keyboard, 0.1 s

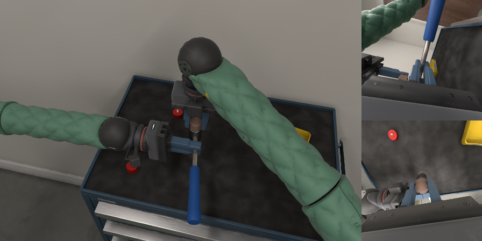R 38 651 528, 0 100 2, 98 1 -18, 30. L 38 691 481, 98 -1 -22, 1 100 0, 10. Camera 817, 0 77 64, 100 0 0

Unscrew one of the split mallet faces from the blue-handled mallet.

R> q7 x5 L> x10
